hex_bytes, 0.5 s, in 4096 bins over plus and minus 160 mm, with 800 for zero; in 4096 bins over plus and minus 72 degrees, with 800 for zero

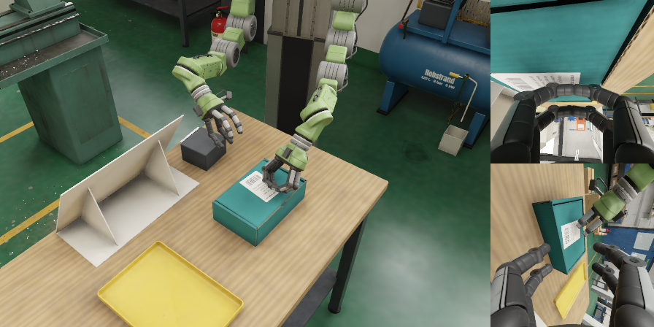R -45 839 1042, 54 56 -63, 37 -83 -42, 65, tips 19 -41 147, 18 40 147, -18 40 147, -18 -41 146. L 85 920 895, -50 72 -48, 70 1 -71, 0, tips 18 6 129, 18 -4 129, -18 -5 131, -18 5 130. Base. Camera 1018, 0 67 74, 100 0 0

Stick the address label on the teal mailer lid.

8E67E34A88008008007A88008008008008008008008008008008008007DE7879127E87EB7F1FFF800800800800800800800800800800800800800800800
